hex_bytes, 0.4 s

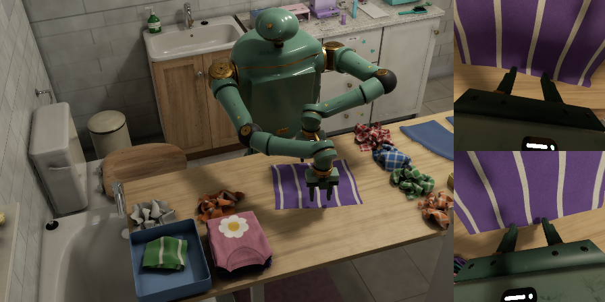R 254 1201 1233, -1 100 0, 100 1 2, 50. L 247 1201 1458, 0 100 0, -100 0 -3, 50. Base. Camera 1243, -4 62 79, 100 7 0

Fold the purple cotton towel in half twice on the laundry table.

8157F791D7E87F98008BE8057FD92D7F88168198BD800800800
